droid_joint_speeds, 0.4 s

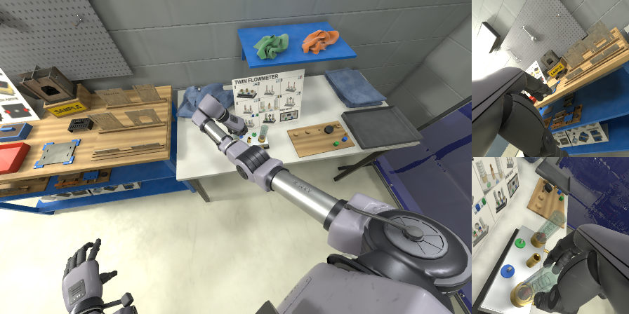R joints 55 -1 31 -30 -110 127, 593 -354 957, -1 0 -100, -65 -76 1, 36, tips 15 20 125, 23 71 126, 5 71 125, -12 43 56, -28 40 51. L joints -21 21 136 2 -49 14, 435 321 1017, 48 6 -88, -88 8 -47, 96, tips 15 12 123, 26 -105 124, 5 -106 125, -16 -106 122, -40 -102 103. Torso joints 520. Base. Head -39 62. Camera 211 -41 1614, 37 -29 -88, -63 -78 0

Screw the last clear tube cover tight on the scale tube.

[-0.73, -0.05, 1.30, -0.38, 0.56, -1.81, 0.54, 0.001, -0.011, -0.003, 0.000, 0.012, 0.000, 0.000, 0.010, 0.000, 0.000, -0.008, 0.019, -0.001, -0.002, 0.009, 0.01, -0.01, 0.00, 0.00, -0.01, -0.02, 0.00, 0.000, 0.000, 0.000, 0.000, 0.000, 0.000, 0.000, 0.000, 0.000, 0.000, 0.000, 0.000, 0.000, 0.000, 0.000, 0.000, 0.000, 0.000, 0.000, 0.00, 0.00]
